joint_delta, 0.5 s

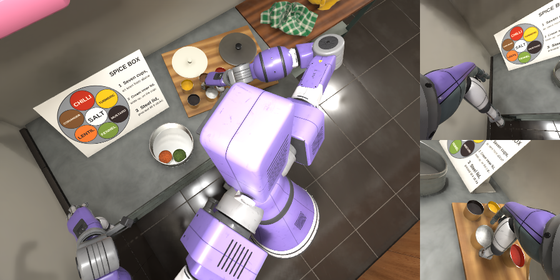R joints 88 93 -89 132 -139 39 -130, 392 -314 70, 0 0 -100, 98 20 0, 47, tips 15 4 124, 15 89 126, 6 44 74, -10 40 66. L joints 48 84 15 134 84 -92 42, 391 317 325, 0 0 -100, -100 0 0, 96, tips 15 12 123, 21 -106 124, 4 -106 125, -13 -107 122. Torso joints 407. Base. Camera 180 131 1060, 9 -24 -97, -84 -54 5

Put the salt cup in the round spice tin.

R486486488488463489526501t500500500i500500500m500500500r500501500
